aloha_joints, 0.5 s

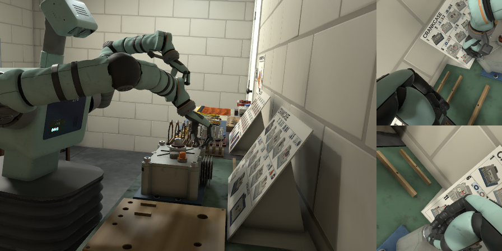R joints 121 10 -89 75 97 -83 110, 495 191 980, 0 0 -100, 98 21 0, 4, tips 11 32 103, 17 49 105, 3 48 104. L joints 74 135 -41 128 142 -70 34, 362 360 1142, 0 0 -100, -98 20 0, 0, tips 18 -37 67, 14 -40 105, 5 -37 62. Torso joints 200. Camera 742 -872 1241, -26 95 -18, 96 28 6
[1.288, 2.349, -0.712, 2.232, 2.475, -1.223, 0.589, 0.00, 0.018, -0.037, 0.067, 0.014, -0.040, 0.105, 0.005, -0.037, 0.062, 2.107, 0.168, -1.550, 1.310, 1.697, -1.453, 1.917, 0.05, 0.011, 0.032, 0.103, 0.017, 0.049, 0.105, 0.003, 0.048, 0.104, 0.200]

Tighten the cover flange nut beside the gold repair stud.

[1.290, 2.349, -0.720, 2.228, 2.476, -1.222, 0.582, 0.00, 0.018, -0.037, 0.067, 0.014, -0.040, 0.105, 0.005, -0.037, 0.062, 2.109, 0.160, -1.549, 1.298, 1.701, -1.460, 1.923, 0.00, 0.014, 0.046, 0.098, 0.017, 0.038, 0.100, 0.004, 0.041, 0.102, 0.200]
